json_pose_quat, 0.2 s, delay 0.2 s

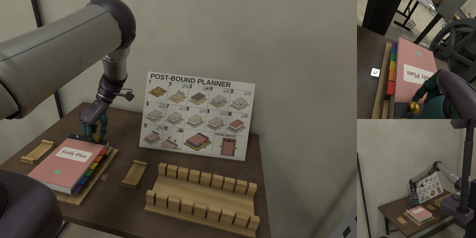R 546 62 82, 0 0 -100, -86 50 0, 10, tips 15 28 125, 16 63 126, 7 44 75, -10 40 66, -22 39 59. Base. Camera -56 -287 592, 84 9 -53, 15 -99 7
{"arm": {"position": [0.546, 0.062, 0.082], "rotation": [0.002, -0.499, 0.867, 0.001], "gripper": 0.010, "thumb": [0.015, 0.028, 0.125], "index": [0.016, 0.063, 0.126], "middle": [0.007, 0.044, 0.075], "ring": [-0.010, 0.040, 0.066], "little": [-0.022, 0.039, 0.059]}, "base": [0.000, 0.000, 0.000]}

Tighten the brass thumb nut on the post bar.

{"arm": {"position": [0.548, 0.064, 0.083], "rotation": [-0.003, -0.543, 0.840, 0.001], "gripper": 0.000, "thumb": [0.016, 0.041, 0.121], "index": [0.018, 0.048, 0.121], "middle": [0.007, 0.044, 0.072], "ring": [-0.010, 0.040, 0.063], "little": [-0.021, 0.039, 0.057]}}
